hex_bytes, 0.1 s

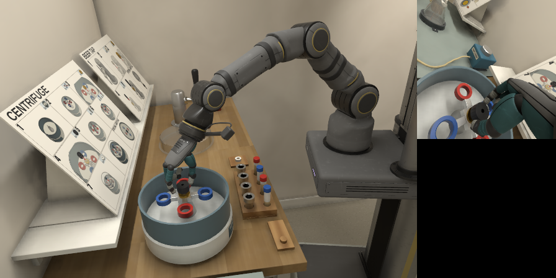R -99 419 565, 0 100 0, -80 0 -59, 22, tips 12 16 104, 13 63 105, 6 37 62. Base. Camera 563, -4 47 88, 100 9 0

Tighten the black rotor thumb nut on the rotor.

800801806800800800B6F800800800800800800800800800800800800
